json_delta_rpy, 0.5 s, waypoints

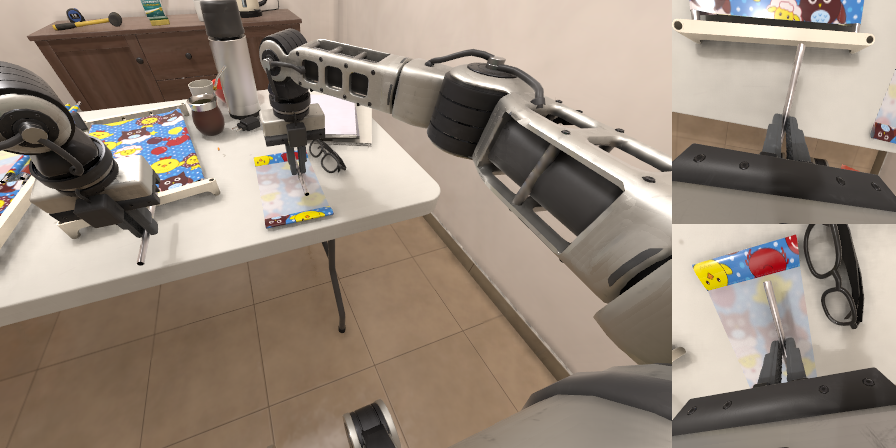R 597 -108 41, 6 0 -100, -3 -100 0, 8. L 483 161 64, 24 0 -97, -1 -100 0, 8. Camera 116 -26 365, 66 -23 -72, -33 -94 0

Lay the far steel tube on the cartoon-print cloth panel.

{"right": {"position": {"x": 0.2, "y": 2.5, "z": -17.4}, "rotation": {"roll": 0.0, "pitch": -0.2, "yaw": 0.0}, "grip": 0.05}, "left": {"position": {"x": -0.5, "y": -1.0, "z": 2.5}, "grip": 0.06}}
